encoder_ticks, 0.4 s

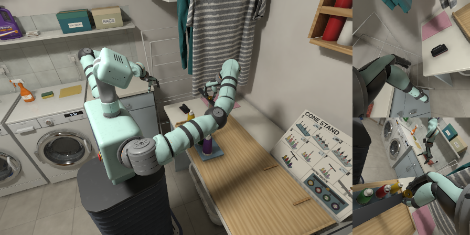R joints 96 23 -48 48 148 -115 -23, 533 17 318, 0 0 -100, -35 94 0, 20, tips 12 23 104, 20 55 105, 5 55 105. L joints 28 127 -37 129 88 -47 79, 382 443 227, 0 0 -100, -94 -34 1, 81, tips 13 10 103, 18 -89 104, 3 -90 105. Torso joints 299. Base. Camera -52 -672 861, 38 70 -60, 86 -51 -6
3135,2313,1500,2591,3727,735,1787,20,12,23,104,20,55,105,5,55,105,2365,3489,1627,3511,3051,1517,2944,81,13,10,103,18,-89,104,3,-90,105,299,0,0,2048

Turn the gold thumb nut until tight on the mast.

3086,2447,1454,2905,3435,1041,2191,4,14,35,101,19,49,104,5,48,103,2366,3492,1625,3511,3052,1520,2942,81,13,10,103,18,-89,104,3,-89,105,298,0,0,2048
